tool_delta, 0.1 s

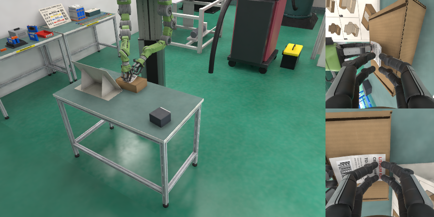R -351 1092 1999, -1 100 -2, -56 -3 -83, 5, tips 18 -11 147, 18 10 147, -18 10 147, -18 -10 146. L -292 1072 2084, -46 56 -69, 31 83 46, 6, tips 18 5 146, 18 -17 147, -18 -18 147, -18 5 146. Base. Camera 1182, -2 58 82, 100 3 0

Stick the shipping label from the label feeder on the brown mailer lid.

R498497512501499500503t500500501i500502501m500505502r500497502 L499501500500500500499t500499500i500500500m500500500r500500500 B500500500
